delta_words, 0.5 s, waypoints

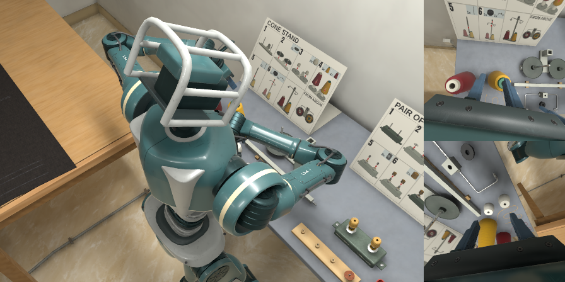R 3 1134 897, -3 93 37, -95 9 -31, 67. L 3 1044 1115, 39 90 19, 47 -2 -88, 39. Base. Camera 1271, -5 78 63, 100 6 0

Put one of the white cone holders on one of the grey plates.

R left 42 down 64 away 26 tipaway 3 cw 17 tipleft 6 L right 0 B500500500
